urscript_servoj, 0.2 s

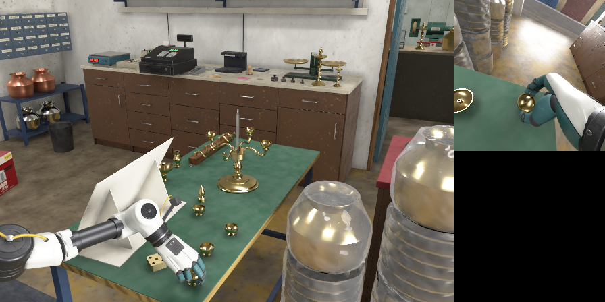R joints 7 60 76 21 -70 101, 398 -735 32, 26 -4 -96, -14 -99 0, 42, tips 15 17 124, 24 73 126, 6 74 125, -10 40 66, -21 39 60. Torso joints 238. Base. Camera -308 -1240 740, 81 45 -37, 48 -88 -1
servoj([0.1278, 1.0463, 1.3182, 0.3670, -1.2136, 1.7563])
rq_move(145)
set_thumb([0.015, 0.017, 0.124])
set_index([0.024, 0.073, 0.126])
set_middle([0.006, 0.074, 0.125])
set_ring([-0.010, 0.040, 0.066])
set_little([-0.021, 0.039, 0.060])
set_torso([0.238])
set_base([0.000, 0.000, 0.0000])

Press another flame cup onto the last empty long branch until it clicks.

rq_move(190)
set_thumb([0.016, 0.033, 0.121])
set_index([0.023, 0.067, 0.124])
set_middle([0.006, 0.066, 0.123])
set_ring([-0.010, 0.040, 0.064])
set_little([-0.021, 0.039, 0.057])
